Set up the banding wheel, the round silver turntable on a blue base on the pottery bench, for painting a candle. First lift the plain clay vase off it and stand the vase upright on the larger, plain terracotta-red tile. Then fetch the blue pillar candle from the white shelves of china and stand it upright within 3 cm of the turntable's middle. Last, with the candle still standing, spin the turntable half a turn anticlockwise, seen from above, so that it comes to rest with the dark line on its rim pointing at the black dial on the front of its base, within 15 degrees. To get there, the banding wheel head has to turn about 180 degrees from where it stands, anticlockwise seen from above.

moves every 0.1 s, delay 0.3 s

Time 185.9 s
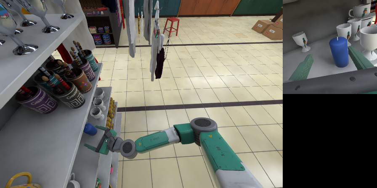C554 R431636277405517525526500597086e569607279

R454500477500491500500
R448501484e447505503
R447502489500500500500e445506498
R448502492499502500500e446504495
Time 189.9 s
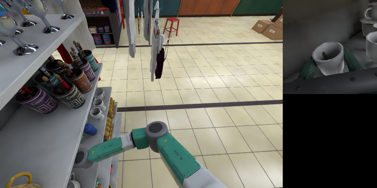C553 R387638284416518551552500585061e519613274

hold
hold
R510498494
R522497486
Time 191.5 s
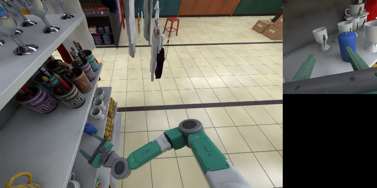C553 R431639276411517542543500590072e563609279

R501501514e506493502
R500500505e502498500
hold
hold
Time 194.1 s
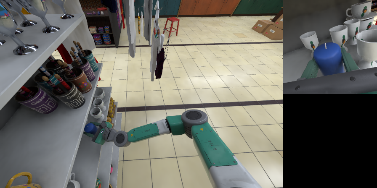C553 R426637291406518529530500596049e563601284

R538469504
R525456509
R511448514
R504445516
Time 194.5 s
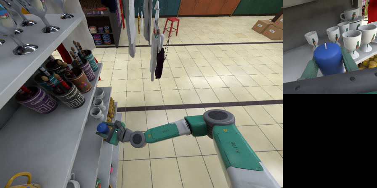C553 R444631290406518529530500595050e579596282

R500445516
R500445516
R501445516
R501448515
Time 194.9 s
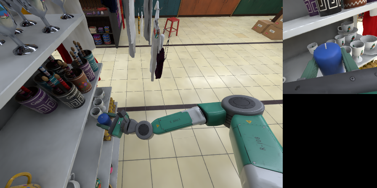C553 R449608296406518529529500596049e587570287

R501457512
R500470508
R500484504
R500494502
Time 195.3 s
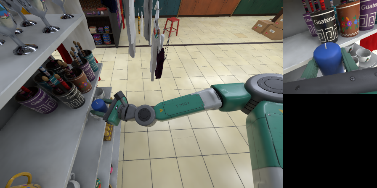C553 R450589302406518529529500596049e587553288

hold
hold
hold
B499503497
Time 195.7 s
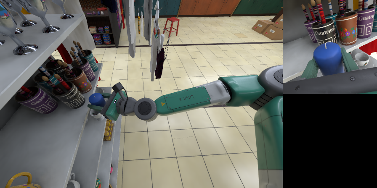C553 R450583303406518529529500596049e587546287

B497507493
B493511487
B490516482
B488521477
B485525472
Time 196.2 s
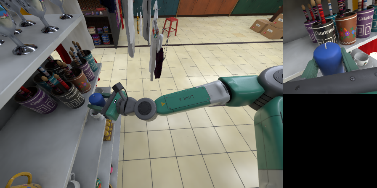C553 R450583303406518529529500596049e587546288

B481529467
B478532463
B474535459
B470539455
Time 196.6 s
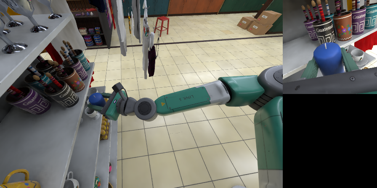C553 R450583303406518529529500596049e588546287

B466542451
B462543448
B458545445
B453546443
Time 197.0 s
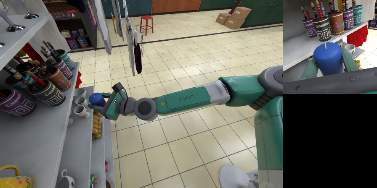C554 R450583303406518529529500596049e588546287

B448545441
B445544439
B442543438
B440540438
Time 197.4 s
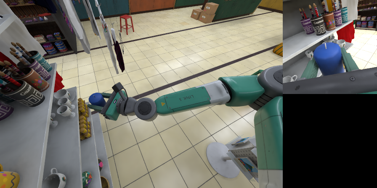C553 R450583303406518529529500596049e588546287

B438538438
B437534438
B435530438
B436527440
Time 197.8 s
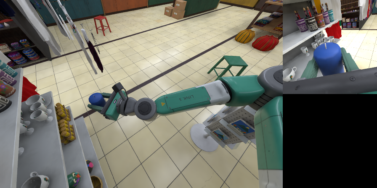C553 R450583303406518529529500596049e583546291

B437524442
B439519444
B442515446
B445513448
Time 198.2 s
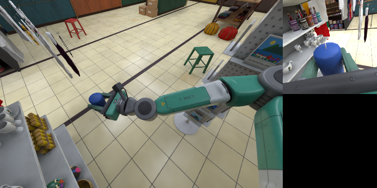C553 R450583303406518529529500596049e583546290

B449510452
B453506457
B458504461
B463503465
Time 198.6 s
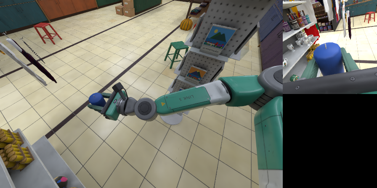C554 R450583303406518529529500596049e587546287

B468501469
B474500474
B479500479
B484500484
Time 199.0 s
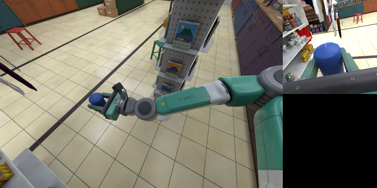C554 R450583303406518529529500596050e587546287

B489500489
B495500495
B497499497
B495499495
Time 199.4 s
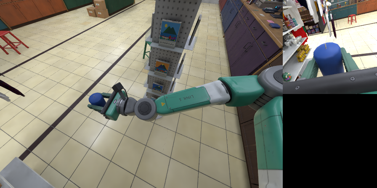C553 R450583303406518529529500596050e587546287

B490500490
B484499484
B478498479
B473498474
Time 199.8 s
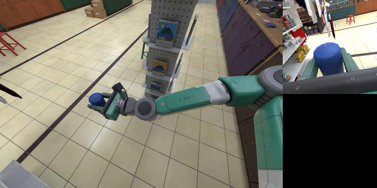C553 R450583303406518529529500596049e588546287

B468497469
B463495465
B458493461
B454492457
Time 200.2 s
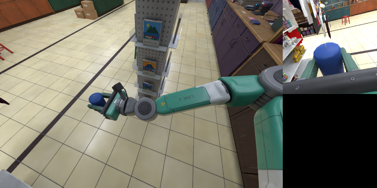C553 R450583303406518529529500596049e588546287

B450489453
B446486449
R501500501 B442484446
B439480444
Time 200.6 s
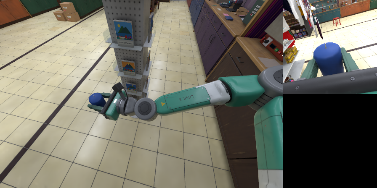C554 R450583303406518529529500596049e588546287

B437476442
B437472440
B436468438
B437466438
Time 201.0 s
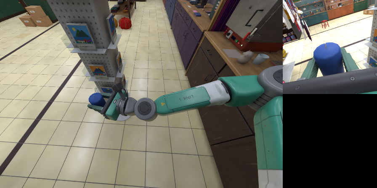C553 R450583303406518529529500596049e582546288

B437462437
B440459438
B442457438
B446455439
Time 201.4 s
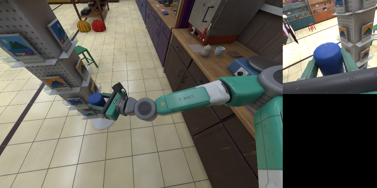C554 R450583303406518529529500596049e587546287

B450454441
B453453442
B457453444
B462455447
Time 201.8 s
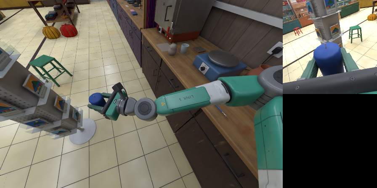C553 R450583303406518529529500596049e588546287

B467457450
B471458453
B475461457
B479465461
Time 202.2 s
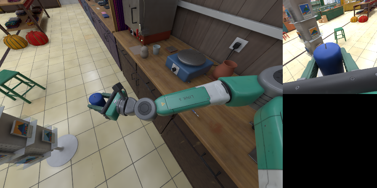C554 R450583303406518529529500596049e588546287

B482469465
B485473470
B489477475
B492481480
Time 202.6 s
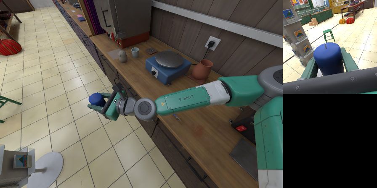C553 R450583303406518529529500596049e587546287

B494486484
B496491490
B498496495
hold
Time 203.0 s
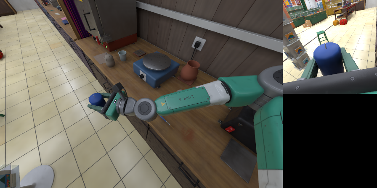C553 R450583303406518529529500596049e587546287

hold
hold
hold
R508500513500504500500
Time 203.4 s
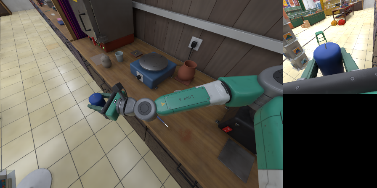C553 R450583303406518529529500596049e587546287

R517500527500508500500
R525500540500512500500
R529500547500515500500
R532500551500516500500
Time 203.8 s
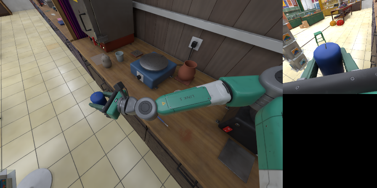C553 R453583309408518534535500594049e590546286

R533500551500516500500
R533500551500517500500
R533499551501517500500
R533500550500516500500
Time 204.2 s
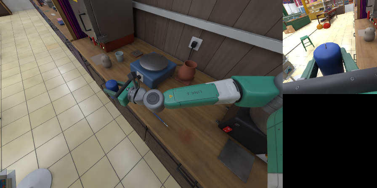C553 R464583326416518550551500586049e594545283

R534500550500516500500
R533500551500517500500
R533500550500517500500
R533500549500516500500
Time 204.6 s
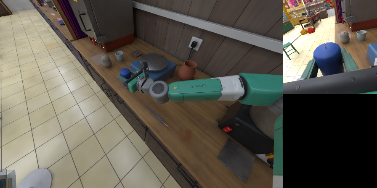C553 R478583347429518568570500572049e596543281

R534500549500516500500
R534500550500517500500
R534499550500517500500
R534499549500516500500
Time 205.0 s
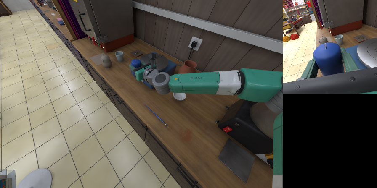C553 R493583370449518584586500552049e594542282

R535500549500516499500
R534500548500517499500
R533500547500517500500
R531501544500515500500
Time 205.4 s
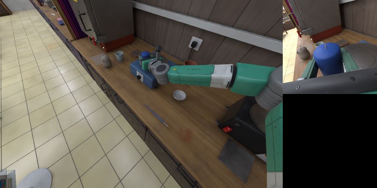C553 R506583389467518593594500533049e591543284

R527505538500513500500
R517513524500509500500
R506520509
R501520501
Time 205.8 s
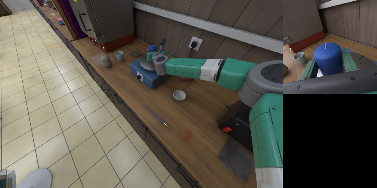C553 R521584410491518598600500509049e580546290

R500515500
hold
R499503500
R499503500500500500500
